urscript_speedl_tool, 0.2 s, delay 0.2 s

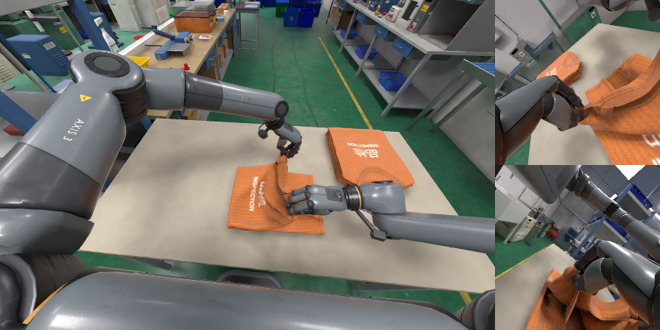R 138 464 190, -58 81 5, -81 -58 7, 0, tips 17 43 121, 25 58 125, 6 59 125, -13 51 121. L 149 473 423, -1 100 -1, -100 0 8, 0, tips 17 -43 121, 24 -57 124, 6 -54 124, -13 -51 121. Base. Head 5 52. Camera 611, 0 79 61, 100 0 0

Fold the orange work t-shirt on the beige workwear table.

speedl(in_tool([0.001, -0.132, 0.017, -0.01, -0.02, 0.09]), a=5) # right
rq_move(255) # right
set_thumb([0.000, 0.000, 0.000]) # right
set_index([0.000, 0.000, 0.000]) # right
set_middle([0.000, 0.000, 0.000]) # right
set_ring([0.000, 0.000, 0.000]) # right
speedl(in_tool([-0.002, -0.094, 0.080, 0.00, 0.00, 0.00]), a=5) # left
rq_move(255) # left
set_thumb([0.000, 0.000, 0.000]) # left
set_index([0.000, 0.000, 0.000]) # left
set_middle([0.000, 0.000, 0.000]) # left
set_ring([0.000, 0.000, 0.000]) # left
set_base([0.000, 0.000, 0.00])
set_head([0.00, 0.00])
